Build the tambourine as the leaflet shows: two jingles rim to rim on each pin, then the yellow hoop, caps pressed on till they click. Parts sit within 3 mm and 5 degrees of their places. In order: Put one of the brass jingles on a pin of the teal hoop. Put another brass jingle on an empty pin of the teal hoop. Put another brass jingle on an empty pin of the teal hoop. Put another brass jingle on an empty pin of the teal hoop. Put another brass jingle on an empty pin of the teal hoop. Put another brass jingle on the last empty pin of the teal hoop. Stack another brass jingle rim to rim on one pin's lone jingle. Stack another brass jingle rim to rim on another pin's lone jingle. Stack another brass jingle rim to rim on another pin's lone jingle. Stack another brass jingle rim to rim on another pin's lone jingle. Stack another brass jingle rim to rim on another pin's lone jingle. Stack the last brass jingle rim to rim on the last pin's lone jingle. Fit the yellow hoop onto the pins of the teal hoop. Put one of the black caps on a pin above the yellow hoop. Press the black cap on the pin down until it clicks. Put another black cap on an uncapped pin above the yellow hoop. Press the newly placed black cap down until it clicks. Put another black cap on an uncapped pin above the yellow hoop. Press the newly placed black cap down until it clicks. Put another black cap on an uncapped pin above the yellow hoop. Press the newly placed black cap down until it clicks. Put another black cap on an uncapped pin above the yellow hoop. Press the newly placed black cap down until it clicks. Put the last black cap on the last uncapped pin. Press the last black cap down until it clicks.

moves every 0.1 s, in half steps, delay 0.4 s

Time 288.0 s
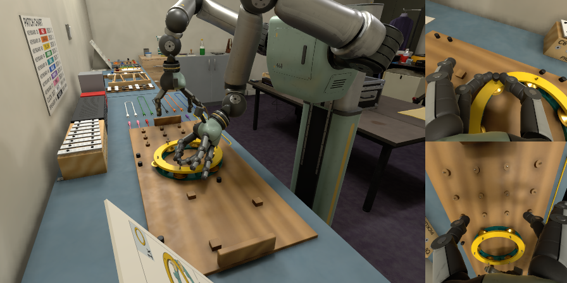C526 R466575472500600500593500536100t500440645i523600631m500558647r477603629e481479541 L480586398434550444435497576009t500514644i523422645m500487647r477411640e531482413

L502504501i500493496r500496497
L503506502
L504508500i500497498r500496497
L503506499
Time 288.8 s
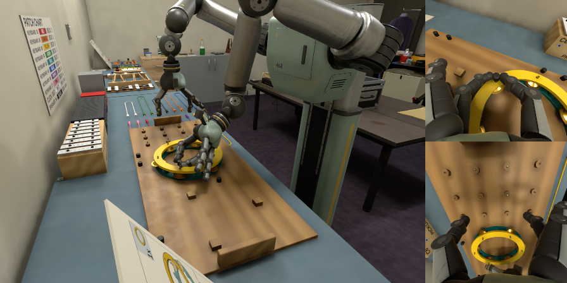C526 R466575472500600500593500536100t500440645i523600631m500558647r477603629e481479541 L480588399434550444435497576009t500515644i523411639m500488647r477407637e530484414

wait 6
L504500500
L504502500
hold
L503502499
L503504499
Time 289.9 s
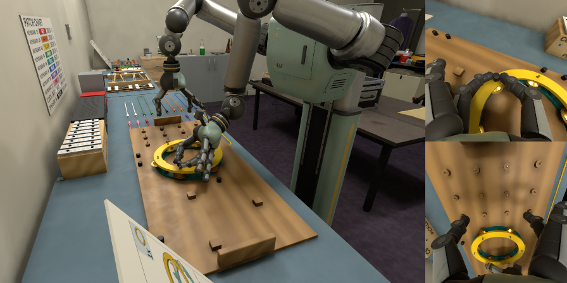C526 R466575472500600500593500536100t500440645i523600631m500558647r477603629e481479541 L480589399434550444435497576009t500515644i523410638m500488647r477407637e530484414

hold
L503502499
L503502499
L503502499
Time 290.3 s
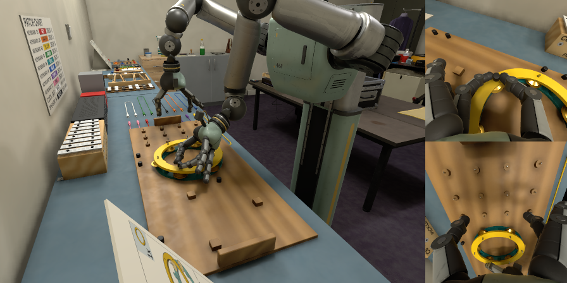C526 R466575472500600500593500536100t500440645i523600631m500558647r477603629e481479541 L480590399434550444435497576009t500515644i523410638m500488647r477407637e529485414

L503502499
hold
hold
hold
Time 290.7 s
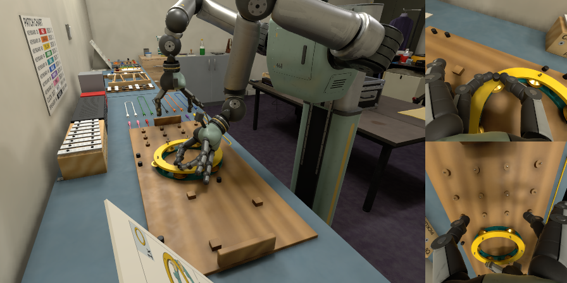C526 R466575472500600500593500536100t500440645i523600631m500558647r477603629e481479541 L480590399434550444435497576009t500515644i523410638m500488647r477407637e529486414

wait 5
Lt500499500m500503499r500498499
Lt500500501m500501500r500499500
Lt500501500m500499500
hold
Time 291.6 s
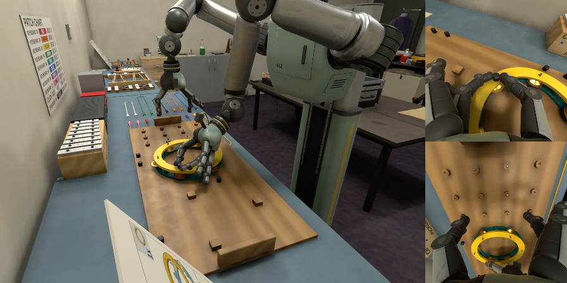C526 R466575472500600500593500536100t500440645i523600631m500558647r477603629e481479541 L480591399434550444435497576009t500515644i523410638m500488647r477407637e529486414

Lt500501499m500499499
Lt500502500m500498500
Lt500505500i500499500m500494500
Lt500507500i500493496m500493500r500495496
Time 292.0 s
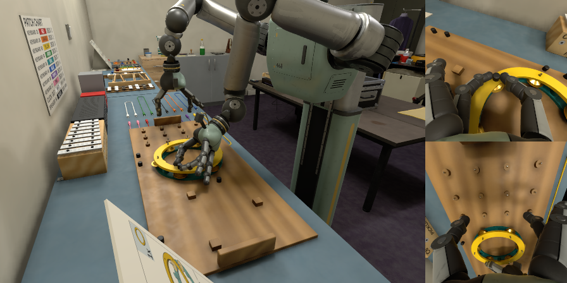C526 R466575472500600500593500536100t500440645i523600631m500558647r477603629e481479541 L480591399434550444435497576012t500516645i523410638m500487647r477407637e529486414

Lt500505500i500491494r500492494
Li500491493
Lr500493494
Li500496496r500495496
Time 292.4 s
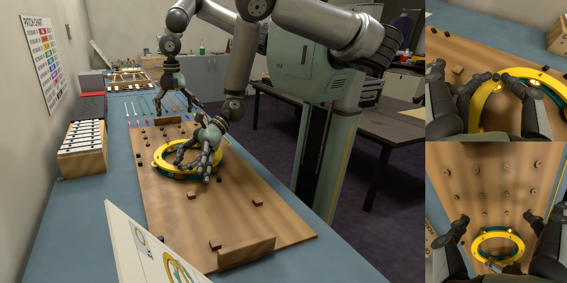C526 R466575472500600500593500536100t500440645i523600631m500558647r477603629e481479541 L480591399434550444435497576017t500518645i523409638m500483647r477408638e529486414

hold
hold
hold
Lr500499499
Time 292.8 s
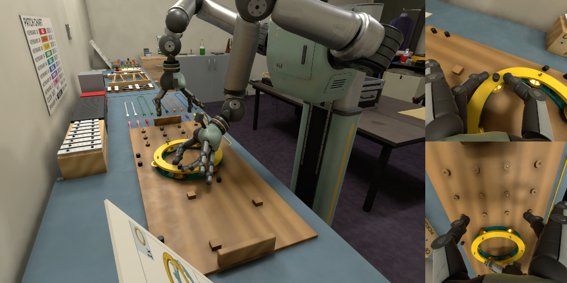C526 R466575472500600500593500536100t500440645i523600631m500558647r477603629e481479541 L480591399434550444435497576025t500522645i523401633m500479647r477400632e529486414

hold
Lr500498498
hold
L503496499
L503494499
L503490499
L503488499
hold
L503496499
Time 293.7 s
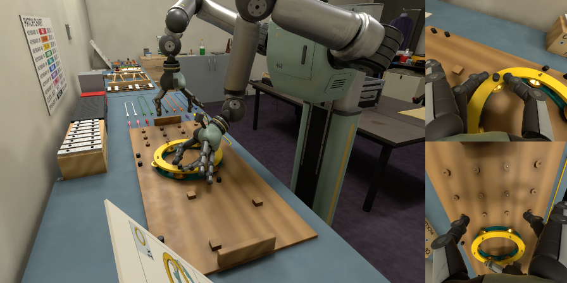C526 R466575472500600500593500536100t500440645i523600631m500558647r477603629e481479541 L480591399434550444435497576025t500522645i523402633m500479647r477399631e529486414

hold
hold
hold
hold
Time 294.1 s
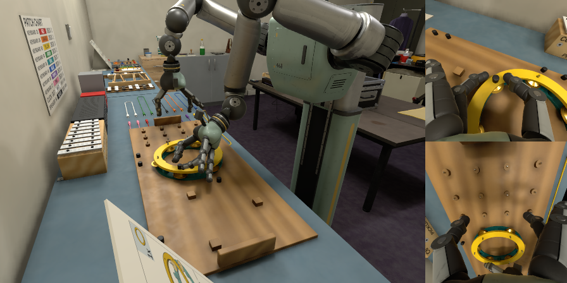C526 R466575472500600500593500536100t500440645i523600631m500558647r477603629e481479541 L480589399434550444435497576026t500522645i523402633m500479647r477399631e530485414

hold
L503496499
hold
L503496499
L503496499
L504494498507498493500
L502492497514496485500
L501490498520496480500e533466419
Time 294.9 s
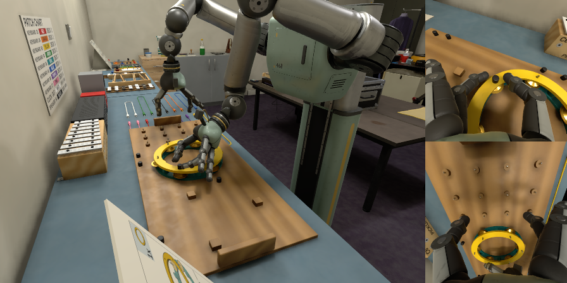C526 R466575472500600500593500536100t500440645i523600631m500558647r477603629e481479541 L480588399434550444435497576026t500522645i523402633m500479647r477399631e530484414

L501490498524496477500e538480396
L501490498525496476500e542500387
L499490497526496474500e542504401
L499490497527496472500
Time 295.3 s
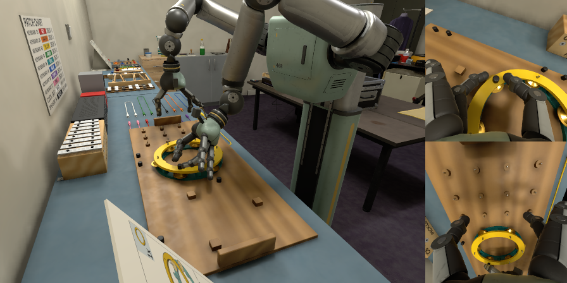C526 R466575472500600500593500536100t500440645i523600631m500558647r477603629e481479541 L480588399439558446433497574026t500522645i523402633m500479647r477399631e532480409

L499488497526496474500
L498490499526496474500
L498492499526494474500
L498492496526494474500
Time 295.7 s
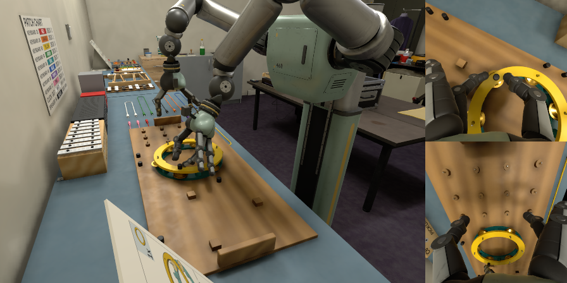C526 R466575472500600500593500536100t500440645i523600631m500558647r477603629e481479541 L480586399453577457430497571026t500522645i523402633m500479647r477399631e541478387

L499494494525496476500
L499494494524496477500
L498494496521496478500
L499498494519496481500
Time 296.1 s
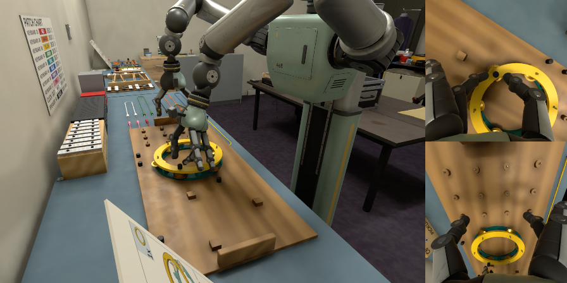C526 R466575472500600500593500536100t500440645i523600631m500558647r477603629e481479541 L480585399471592473426497568026t500522645i523402633m500479647r477399631e547478378

L500502496518496483500
L502502497514496485500
L501502498510498488500
L502502501507500493500
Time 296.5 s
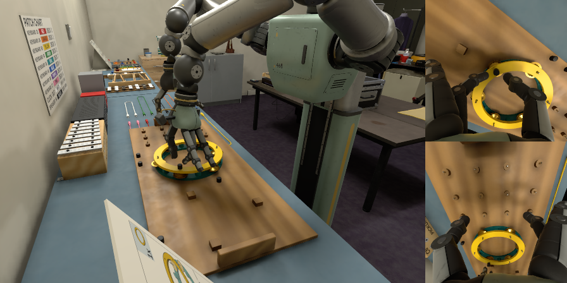C526 R466575472500600500593500536100t500440645i523600631m500558647r477603629e481479541 L479584398488599488424499565026t500522645i523402633m500479647r477399631e548480375

L502500501505500496500
hold
hold
hold
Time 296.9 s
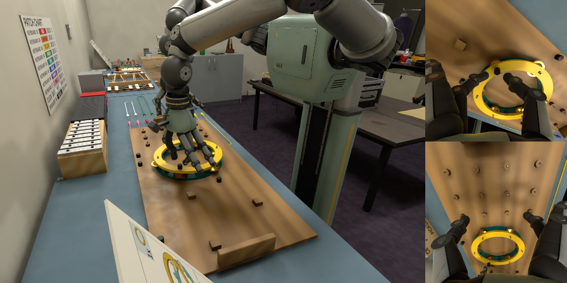C526 R466575472500600500593500536100t500440645i523600631m500558647r477603629e481479541 L479585398499600498423500563026t500522645i523402633m500479647r477399631e546483375

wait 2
Lt500497500i500495496m500504500r500498498
Lt500495500m500505500
Lm500505500
Lt500495500m500505500
Lt500495500m500505500
Lm500505500
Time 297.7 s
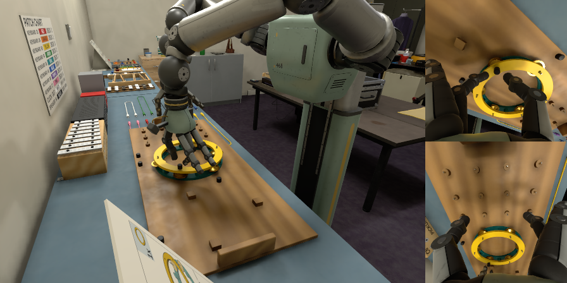C526 R466575472500600500593500536100t500440645i523600631m500558647r477603629e481479541 L479585398500600500423500563025t500522645i523402633m500479647r477399631e546484375

Lt500496500m500505500
Lt500496500m500505500
Lt500496500m500505500
Lt500496500m500505500
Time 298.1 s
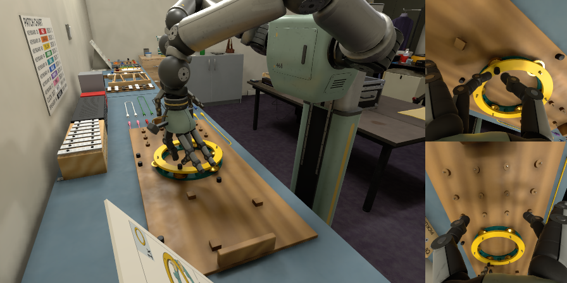C526 R466575472500600500593500536100t500440645i523600631m500558647r477603629e481479541 L479585398500600500423500563014t500517645i523399630m500485647r477400631e546484375

Lt500496500m500505500
Lt500496500
Lt500496500
Lt500493497i500500499m500512494r500499499
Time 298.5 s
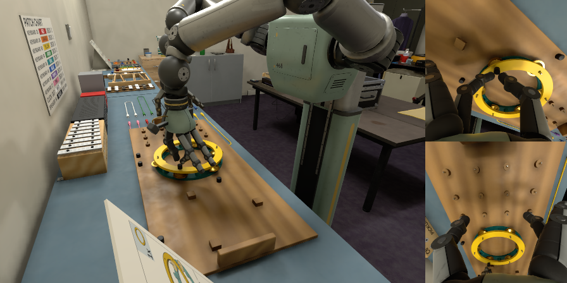C526 R466575472500600500593500536100t500440645i523600631m500558647r477603629e481479541 L479585398500600500423500563004t500512645i523398630m500491647r477400631e546484375

Lt500483491i500502502m500527484r500501501
Lt500474484i500505504m500539471r500504503
Lt500472482i500506505m500542467r500506505
Li500507505m500541467r500507505
Li500506505r500506505
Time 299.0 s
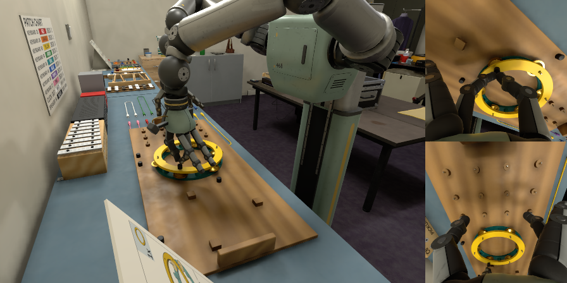C526 R466575472500600500593500536100t500440645i523600631m500558647r477603629e481479541 L479585398500600500423500563000t500508645i523399630m500494647r477400631e546484375

L503500499i500506504r500506504
L503502499i500506504r500506504
L502504501
L502506501i500505503r500505503
L502506501
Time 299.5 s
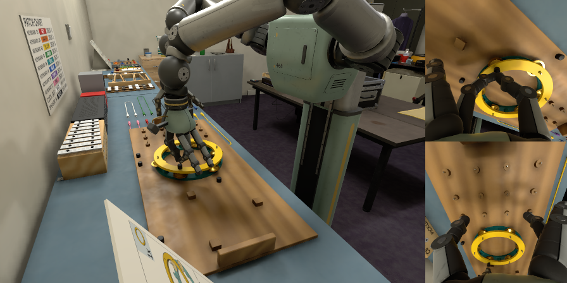C526 R466575472500600500593500536100t500440645i523600631m500558647r477603629e481479541 L479585398500600500423500563000t500506644i523407637m500496646r477407637e546484375

L502506501
L502506501i500502501r500502501
L503508499i500502501r500502501
L503510499i500502501r500502501
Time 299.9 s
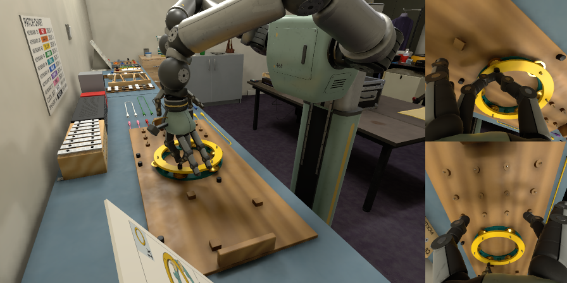C526 R466575472500600500593500536100t500440645i523600631m500558647r477603629e481479541 L479586398500600500423500563000t500506644i523413641m500496646r477413641e545484375

L502512501i500502501r500502501
Li500502501r500502501
L503512499r500502501
Li500502501
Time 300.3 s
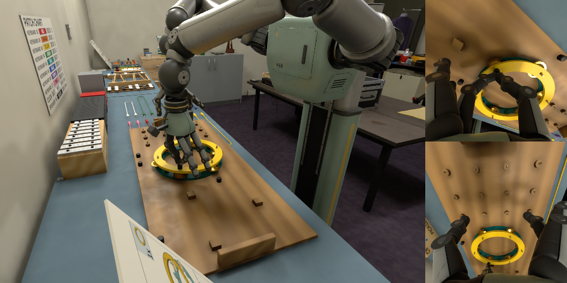C526 R466575472500600500593500536100t500440645i523600631m500558647r477603629e481479541 L479587398500600499423500563000t500506644i523416643m500496646r477416643e545485375

Lr500502501
hold
hold
Li500501500
hold
Li500501500
Li500502501
hold
Li500502501
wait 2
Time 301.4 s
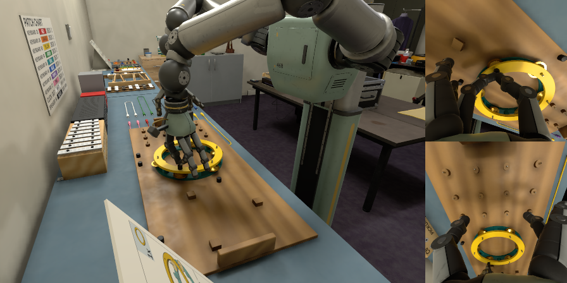C526 R466575472500600500593500536100t500440645i523600631m500558647r477603629e480479541 L479587398500600500423500563000t500506644i523421645m500496646r477419644e545485375

L503508499
L503504499
L503498499
L503494499
L503492499
L503492499
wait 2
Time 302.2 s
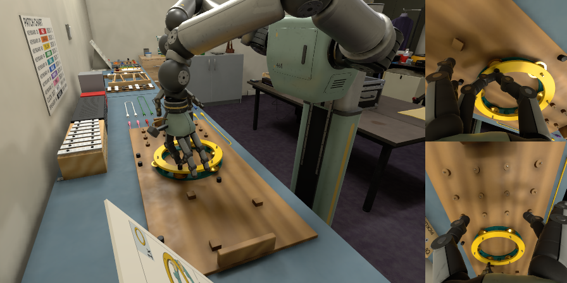C526 R465575472500600500593500536100t500440645i523600631m500558647r477603629e480479541 L479587398500600500423500563000t500506644i523422645m500496646r477419644e545485375

hold
Lt500477485i500498499m500537472r500498499
Lt500491494i500488494m500518488r500490494
Lt500509500i500482489m500493498r500486492
Lt500515501i500483490m500484500r500482487
Li500488491m500484501r500485489
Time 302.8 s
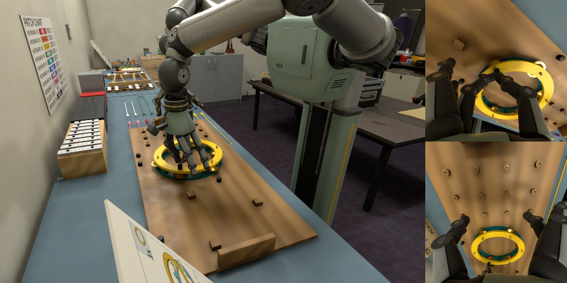C526 R466575472500600500593500536100t500440645i523600631m500558647r477603629e481479541 L479586397500600500423500563000t500506644i523422645m500496646r477419644e545484375

Li500490492
hold
hold
hold
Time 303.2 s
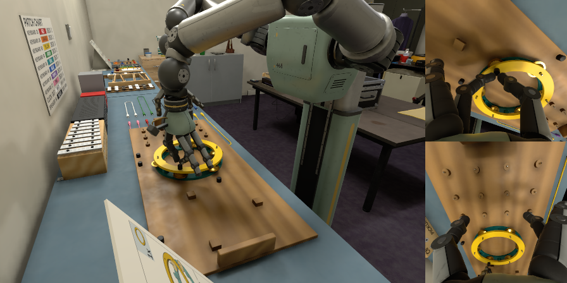C526 R466575472500600500593500536100t500440645i523600631m500558647r477603629e481479541 L479586397500600500423500563008t500514644i523405636m500488645r477405635e545484375

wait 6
L502500501
L502504501
L502508501
L502510501
L503510502
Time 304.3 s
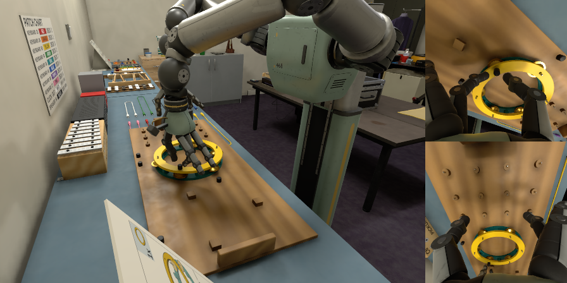C526 R466575472500600500593500536100t500440645i523600631m500558647r477603629e481479541 L479586397500600500423500563024t500522645i523398629m500480646r477397629e545484375

L503510502
L502508501
L500504500
L502502501
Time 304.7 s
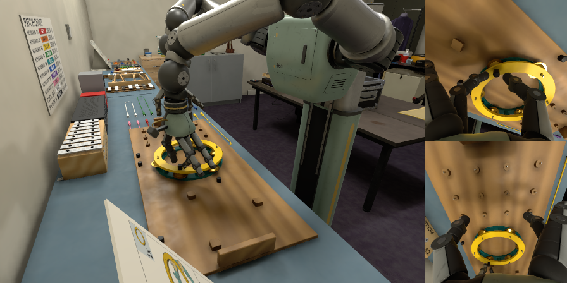C526 R466575472500600500593500536100t500440645i523600631m500558647r477603629e481479541 L479588398500600500423500563024t500522645i523398629m500480646r477397629e545485375

hold
hold
hold
L502498501
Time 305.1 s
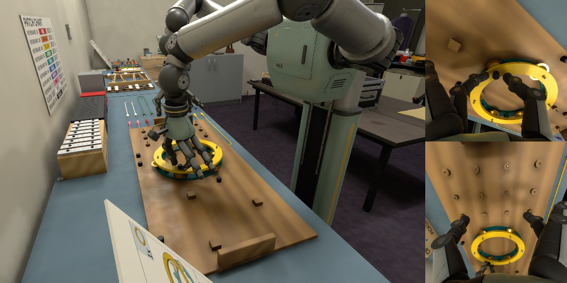C526 R466575472500600500593500536100t500440645i523600631m500558647r477603629e481479541 L478590398500600500423500563024t500522645i523398629m500480646r477397629e544487375

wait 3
Lt500497500m500503500
Lt500496500m500504500
hold
Lt500496500m500504500
Lt500496500m500504500
Lt500496500m500504500
Lt500496500m500504500
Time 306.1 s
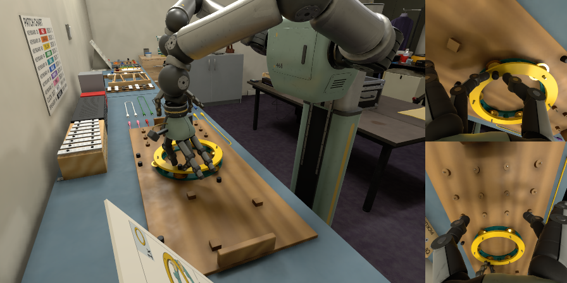C526 R466575472500600500593500536100t500440645i523600631m500558647r477603629e481479541 L478590398500600500423500563021t500520645i523398629m500481646r477397629e544487375

Lt500496500m500499500
Lt500501500m500501500
Lt500498499i500501501m500506498r500501501
Lt500496498i500506505m500510496r500504504
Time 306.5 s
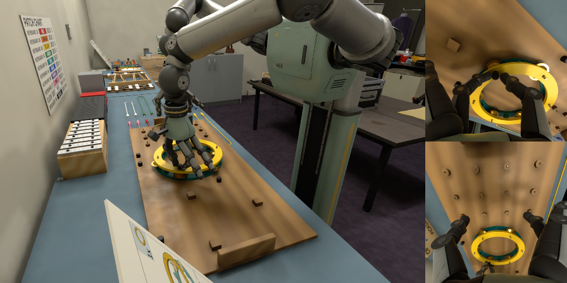C526 R466575472500600500593500536100t500440645i523600631m500558647r477603629e481479541 L478590398500600500423500563013t500516645i523398629m500485647r477397629e544487375

Lm500509497r500507506
Lt500495498i500506505r500507506
Li500506505r500506505
Li500506505r500505504
Li500507505r500504503
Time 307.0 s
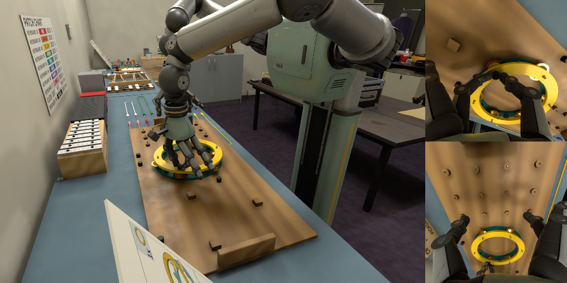C526 R466575472500600500593500536100t500440645i523600631m500558647r477603629e481479541 L478590398500600500423500563010t500514644i523400632m500486646r477399631e544487375

Li500503502
hold
L503496499i500501501r500501501
L503494499
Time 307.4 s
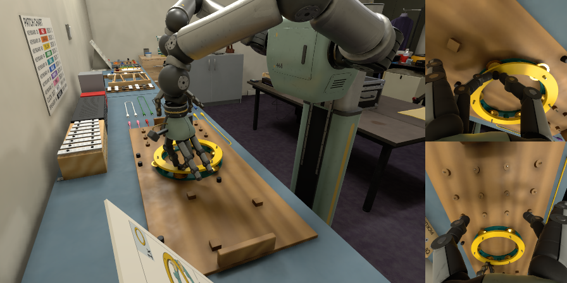C526 R466575472500600500593500536100t500440645i523600631m500558647r477603629e481479541 L478590398500600500423500563010t500514644i523407637m500486646r477406637e544487375

L503494499
L503494499i500499499
hold
hold
hold
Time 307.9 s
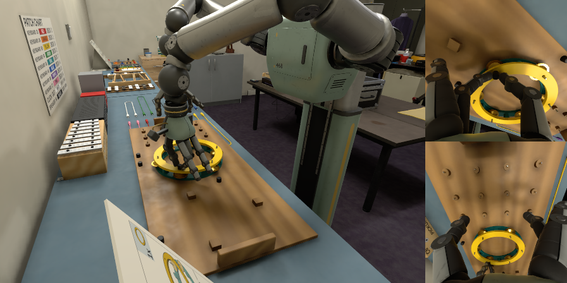C526 R466575472500600500593500536100t500440645i523600631m500558647r477603629e481479541 L479590398500600500423500564010t500514644i523410639m500486646r477409639e544487375

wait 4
L502500501
hold
hold
hold
L504498500t500498500i500498499m500504499
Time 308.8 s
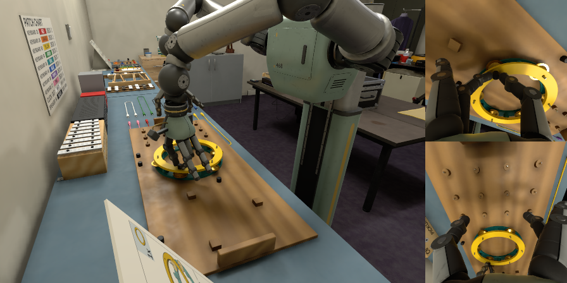C526 R466575472500600500593500536100t500440645i523600631m500558647r477603629e481479541 L479589398500600500423500563010t500514644i523413641m500487646r477410639e544486375

Lt500499500i500499500m500501500r500499500
Lt500501500m500499500
hold
Lt500501500m500499500
Lt500501500m500499500r500501501
Lt500505500i500498499m500495500
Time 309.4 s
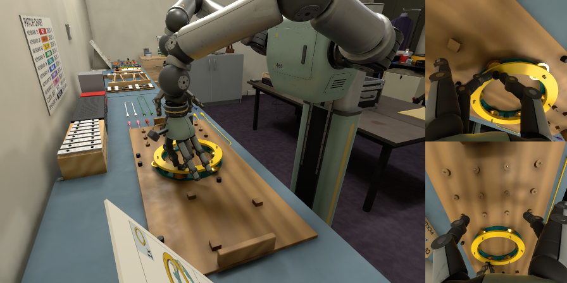C526 R466575472500600500593500536100t500440645i523600631m500558647r477603629e481479541 L479590398500600500423500563011t500515645i523412641m500486647r477410639e544487375

Lt500506500i500493495m500494500r500494496
Lt500506500i500492494r500493494
Li500488491r500494496
Li500489491r500496497
Lr500496497
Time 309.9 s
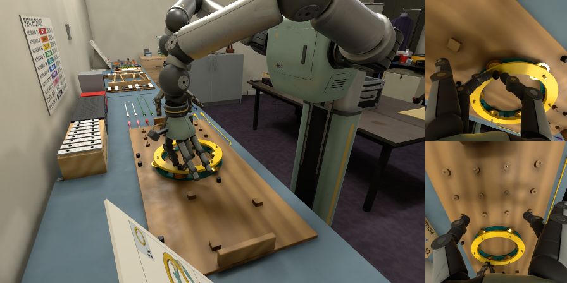C526 R466575472500600500593500536100t500440645i523600631m500558647r477603629e481479541 L479590398500600500423500563017t500518645i523413641m500483647r477409639e544487375

Li500496496r500495495
Li500496496r500495496
Li500496496
Li500496496
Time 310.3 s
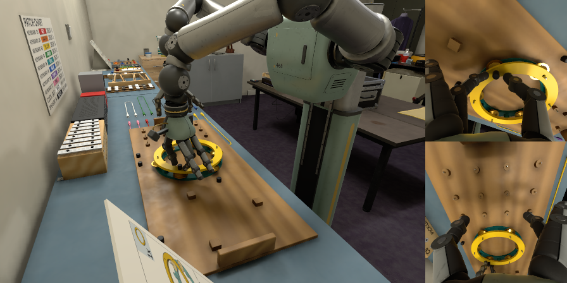C526 R466575472500600500593500536100t500440645i523600631m500558647r477603629e481479541 L479590398500600500423500563025t500522645i523401632m500479647r477403634e544487375

Lr500496496
Lr500497497
hold
Lr500496496
L502496501i500496496r500496496
L502492501
L503490499
L503490499
L503490499i500496496
